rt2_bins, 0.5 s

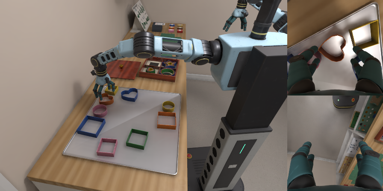R 540 -179 1161, 0 0 -100, 0 100 0, 112, tips 19 -66 131, 19 66 131, -19 66 131, -19 -66 131. L 194 729 920, 0 0 -100, 74 -68 0, 84, tips 19 51 131, 19 -50 132, -19 -50 132, -19 50 132. Base. Camera -682 568 1589, 78 -6 -63, -9 -100 0

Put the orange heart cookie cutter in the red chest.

0 128 128 128 128 128 128 0 128 128 128 128 128 128 128 128 128 128 128 128 127 130 124 128 128 127 62 128 128 128 128 128 128 128 128 128 128 128 128 128 128 128
